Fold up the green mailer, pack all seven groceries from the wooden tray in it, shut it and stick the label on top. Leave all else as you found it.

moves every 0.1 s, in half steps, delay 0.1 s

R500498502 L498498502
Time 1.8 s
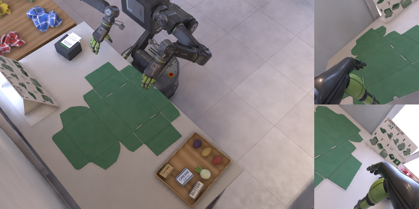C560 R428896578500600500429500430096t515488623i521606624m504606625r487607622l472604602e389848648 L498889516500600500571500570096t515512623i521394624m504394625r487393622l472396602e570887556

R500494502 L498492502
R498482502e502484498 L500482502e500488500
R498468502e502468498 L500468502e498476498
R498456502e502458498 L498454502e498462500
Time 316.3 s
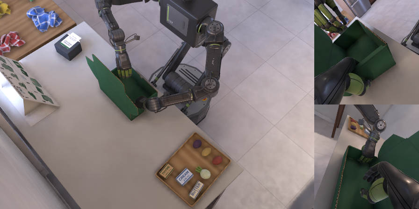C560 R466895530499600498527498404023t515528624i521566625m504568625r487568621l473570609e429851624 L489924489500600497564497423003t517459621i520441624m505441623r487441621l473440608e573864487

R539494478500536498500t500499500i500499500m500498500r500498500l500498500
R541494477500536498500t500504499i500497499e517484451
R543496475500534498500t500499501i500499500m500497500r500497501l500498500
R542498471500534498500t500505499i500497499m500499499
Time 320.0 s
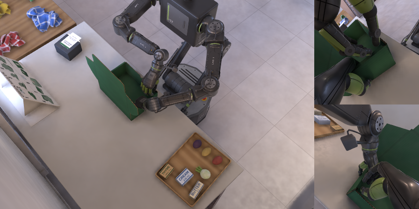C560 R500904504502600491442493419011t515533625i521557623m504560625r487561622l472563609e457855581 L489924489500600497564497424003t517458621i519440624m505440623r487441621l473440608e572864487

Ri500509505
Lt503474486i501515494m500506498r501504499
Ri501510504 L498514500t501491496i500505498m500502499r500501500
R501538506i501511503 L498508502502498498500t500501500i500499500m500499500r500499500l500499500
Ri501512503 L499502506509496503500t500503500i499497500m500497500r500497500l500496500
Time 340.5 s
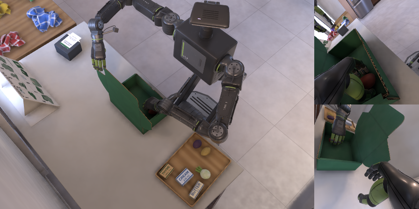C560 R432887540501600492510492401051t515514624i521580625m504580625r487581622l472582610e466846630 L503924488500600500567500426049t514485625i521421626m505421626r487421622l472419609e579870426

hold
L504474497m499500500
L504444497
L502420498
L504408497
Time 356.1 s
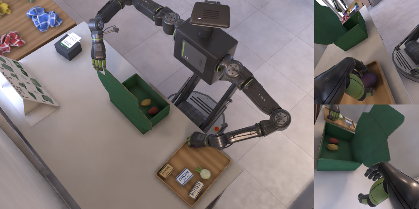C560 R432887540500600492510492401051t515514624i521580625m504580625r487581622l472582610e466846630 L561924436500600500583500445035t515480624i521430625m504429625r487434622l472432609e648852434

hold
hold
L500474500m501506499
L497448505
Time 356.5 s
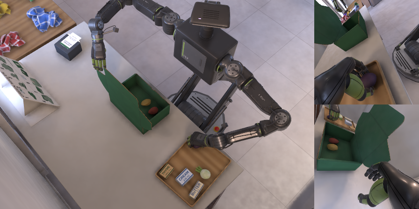C560 R432887540501600492510492401051t515514624i521580625m504580625r487581622l472582610e466846630 L561924436500600500583500445035t516480624i521430625m503429625r487435621l472434609e648852434

L481432519500502502500
L463432538500504500500
L447440551500504500500
L438448558500506500500e448508468
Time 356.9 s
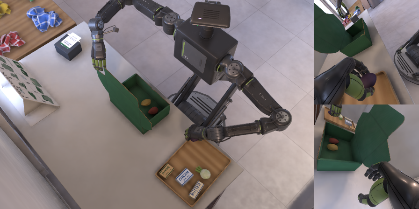C560 R433887540500600492510492401051t515514624i521580625m504580625r487581622l472582610e466846630 L555910442500600500582500443035t516480624i521430625m504429626r487435621l472434609e648851434

L437452560500506500500e440506465
L439452560500506500500e432504464
L439454560502506500500
L435458561500506500500
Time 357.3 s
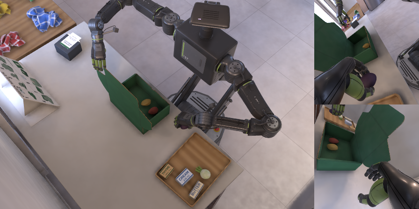C560 R432888540501600492510492401051t515514624i521580625m504580625r487581622l472582610e466847630 L541900455500600500580500440035t516480624i521430625m504429626r487435621l472434609e635852427

L433472563500506502500
L434488569500506502500
L434496569500506502500
L434500569500506502500t499483496
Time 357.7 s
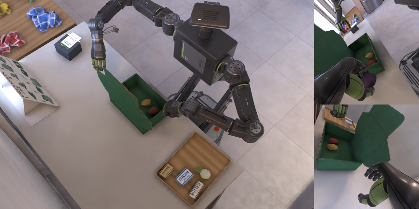C560 R432887540501600492510492401051t515514624i521580625m504580625r487581622l472582610e466847630 L526895469500600500577500436035t516480624i521430625m504429626r487435621l472434609e614853420

L436500569500506500500
L434498569500506500500e392498509
L432496567500506502500e395494516
L429496566500506502500e398498524
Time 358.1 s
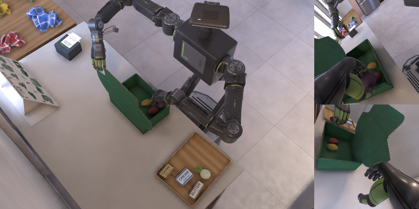C560 R432887540501600492510492401051t515514624i521580625m504580625r487581622l472582610e466847630 L511895484501600500574499432035t515480624i521430625m504429626r487435621l472434609e590854420

L429496566500506502500e400498532
L432496567500506502500
L434498567500506502500
L433498565500506502500
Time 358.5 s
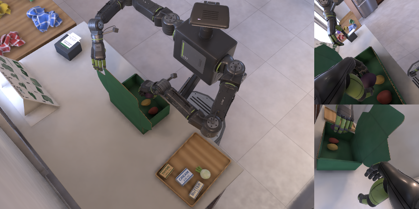C560 R432887540501600492510492401051t515514624i521580625m504580625r487581622l472582610e466847630 L495895498500600500571499429035t515480624i521430625m504429626r487435621l472434609e568854427

L433500565500506502500
L435510563500506502500
L455540548
L478574528500502502500e478536528
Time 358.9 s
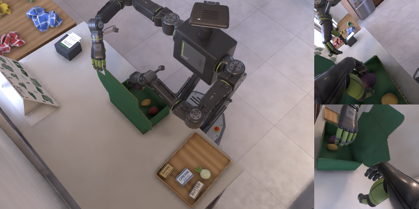C560 R432887540501600492510492401051t515514624i521580625m504580625r487581622l472582610e466847630 L481897512500600500567499426035t515480624i521430625m504429626r487435621l472434609e550855439

L496592511e496546515
L502592500e505550509
L506574497e505544505
L504548497e503528504
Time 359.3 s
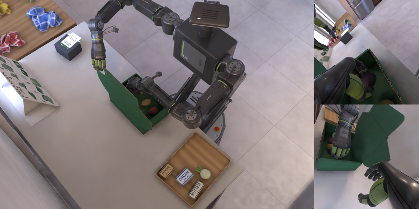C560 R432887539501600492510492401051t515514624i521580625m504580625r487581622l472582610e466846630 L479916514500600500567500426035t515480624i521430625m504429626r487435621l472434609e548864443

L502530500
L502518500
L504514499
L504510499
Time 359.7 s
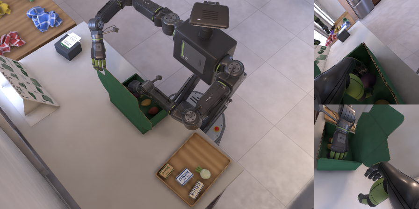C560 R432887540501600492510492401051t515514624i521580625m504580625r487581622l472582610e466847630 L479923514500600500567500426035t515480624i521430625m504429626r487435621l472434609e549868443

L504504499
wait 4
L504498499
hold
hold
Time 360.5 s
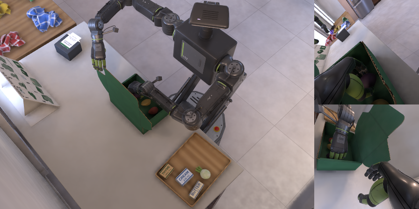C560 R432887540501600492510492401051t515514624i521580625m504580625r487581622l472582610e466847630 L479924514500600500567500426035t515480624i521430625m504429626r487435621l472434609e549869443

L504496501
hold
L502498500t500487498i500507499m500504499r501501500
Lt500496500i500502500m500501500r500501500
Lt500501500i500499500m500499500r500499500l500499500
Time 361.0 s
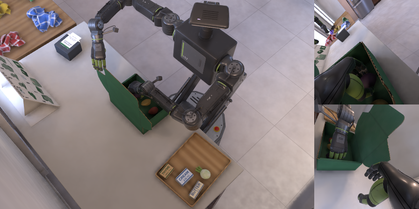C560 R432887540501600492510492401051t515514624i521580625m504580625r487581622l472582610e466847630 L479924514500600500567500426035t515480624i521430625m504429626r487435621l472434609e549869443

Lt500503500i500497500m500497500r500497500l500496500
Lt500504500i500495500m500495500r500494500l500494500
Lt500504500i500493500m500494500r500488500l500487500
Lt500501500i500495500r500490500
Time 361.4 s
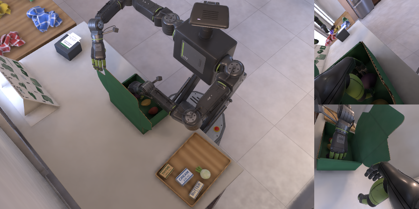C560 R432887540501600492510492401051t515514624i521580625m504580625r487581622l472582610e466847630 L479924514500600500567500426041t515483624i521427626m504426626r487432622l472431609e549869443

Li500498500r500494500
Lm500500499
hold
hold
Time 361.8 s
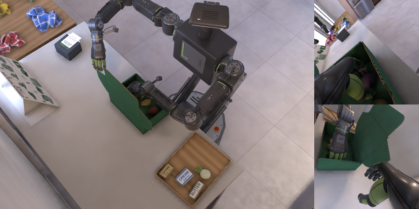C560 R432887540501600492510492401051t515514624i521580625m504580625r487581622l472582610e466847630 L479924514500600500567500426047t515484624i521423626m504422626r487422622l472420609e549869443

hold
L502472500
L502446502
L504422501
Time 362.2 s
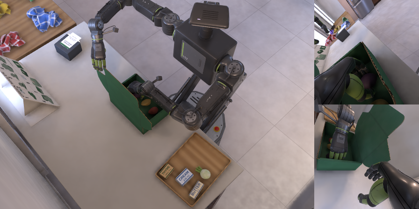C560 R432887540501600492510492401051t515514624i521580625m504580625r487581622l472582610e466847630 L479922514500600500567500426046t515484624i521423626m504423625r487422622l472420609e549868443

L506410501
L511406490e500446488
L521418477500498500500e515450477
L539450451498496502500e541468461
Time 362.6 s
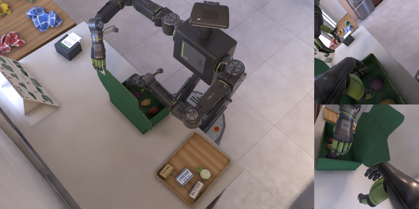C560 R432887540501600492510492401051t515514624i521580625m504580625r487581622l472582610e466847630 L480905514500600500567500426046t515484624i521423626m504423625r487422622l472420609e549859441

L556482431496494503500
L563494421496494503500
L563498421496494503500
L561500424496494503500
